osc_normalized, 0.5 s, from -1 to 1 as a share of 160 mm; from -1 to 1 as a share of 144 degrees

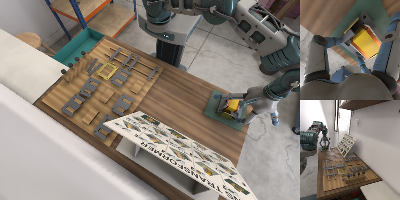R 365 571 47, 0 1 -100, -100 -4 0, 78, tips 0 -48 157, 124 0 138, 0 48 157, -122 0 139. Base. Camera 758 335 617, -37 -21 -91, -51 86 1

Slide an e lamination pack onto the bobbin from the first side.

[0.001, 0.003, 0.018, 0.000, 0.000, 0.000, -0.04, 0.000, -0.019, -0.001, 0.000, 0.000, 0.000, 0.000, 0.020, -0.002, 0.000, 0.000, 0.000, 0.000, 0.000, 0.000]
